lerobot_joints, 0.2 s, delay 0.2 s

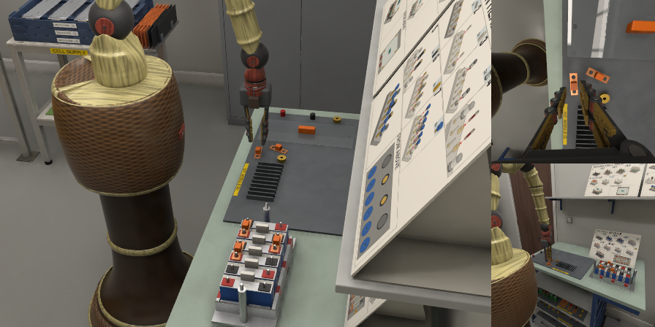R joints -2 14 48 104 0 14 91, 440 13 73, -1 0 -100, 100 1 -1, 28. Torso joints 407. Base. Camera 706 -1544 1136, -16 79 -59, 99 16 -4
{"j1.pos": -1.7, "j2.pos": 13.7, "j3.pos": 48.2, "j4.pos": 104.5, "j5.pos": -0.3, "j6.pos": 13.8, "j7.pos": 91.2, "grip.pos": 21, "t1.pos": 407.4, "forward.pos": 0.0, "left.pos": 0.0, "turn_left.pos": 0.0}

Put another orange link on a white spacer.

{"j1.pos": -1.4, "j2.pos": 13.8, "j3.pos": 48.2, "j4.pos": 104.3, "j5.pos": -0.3, "j6.pos": 13.8, "j7.pos": 90.9, "grip.pos": 21, "t1.pos": 407.4, "forward.pos": 0.0, "left.pos": 0.0, "turn_left.pos": 0.0}
